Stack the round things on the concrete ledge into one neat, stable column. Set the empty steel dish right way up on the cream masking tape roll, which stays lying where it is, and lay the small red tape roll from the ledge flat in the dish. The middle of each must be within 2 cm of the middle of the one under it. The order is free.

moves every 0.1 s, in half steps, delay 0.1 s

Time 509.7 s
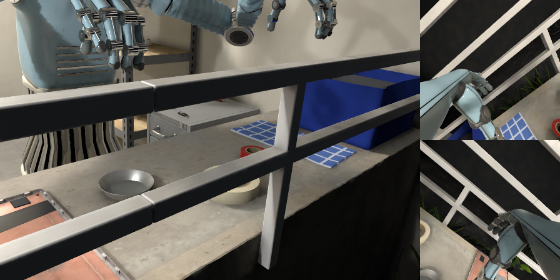C521 R464519386500600500568500427108t516523626i525655627m507655627r489656622l472656603e386526394 L548512465500600500432500573108t516477626i525345627m507345627r489344622l472344603e524519547

hold
Ri499500500m500498500
Ri497500500m499478502r500488503l500497502
Ri494500500m498444491r499453501l502470515
Ri493500500m500428471r500421477l507429508
Rm502441455r501426450l509414472
Ri497500500r501458453l504442448
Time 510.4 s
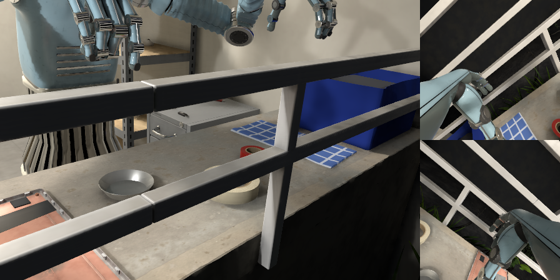C521 R464519386500600500568500427082t516523626i518655627m505587609r488588612l477601617e386526394 L548512465500600500432500573108t516477626i525345627m507345627r489344622l472344603e524519547

Rr501488477l502478458
Rm500498495r501499496l500498480
Rr501499497l501499493
Rr501499497l501501496
Rt500501500i500498500r500499496l501500498
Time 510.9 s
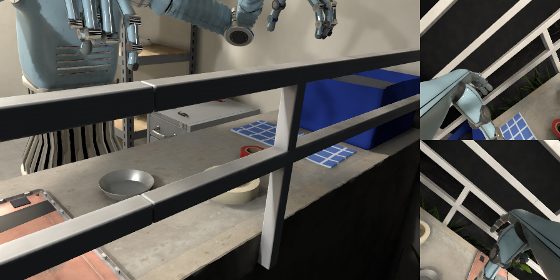C521 R464519386500600500568500427072t516523626i516655627m507569582r490563574l479561565e387525394 L548512465500600500432500573108t516477626i525345627m507345627r489344622l472344603e524519547

R504512505495494504500t500508501i500488500r500500498l501500499e493496498
R513534512490484512500t500510502i500488500e481488494
R519548517485480518500t500511500i500488500e475478490
R521552518483478519500t500512500i500488500e479476490
R522552520483476519500t500510500i500488500e492488496
